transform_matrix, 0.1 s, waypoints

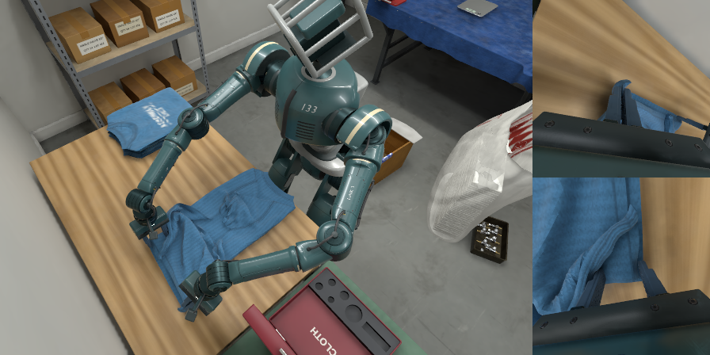R 634 -110 818, 5 8 -100, 100 0 5, 54. L 677 171 877, 45 -28 -85, 13 -92 38, 4. Base. Camera 696 541 1871, -39 -46 -80, -76 65 0
right matrix: -0.006 0.999 0.048 0.634 0.997 0.002 0.079 -0.110 0.079 0.048 -0.996 0.818; gripper: 0.054
left matrix: 0.883 0.133 0.451 0.677 0.283 -0.916 -0.283 0.171 0.375 0.378 -0.847 0.877; gripper: 0.004
base: 0.000 0.000 0.000

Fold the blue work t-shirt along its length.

right matrix: -0.003 0.999 0.049 0.627 0.997 -0.001 0.076 -0.111 0.076 0.049 -0.996 0.814
left matrix: 0.882 0.134 0.451 0.677 0.280 -0.920 -0.274 0.171 0.378 0.369 -0.849 0.877; gripper: 0.006
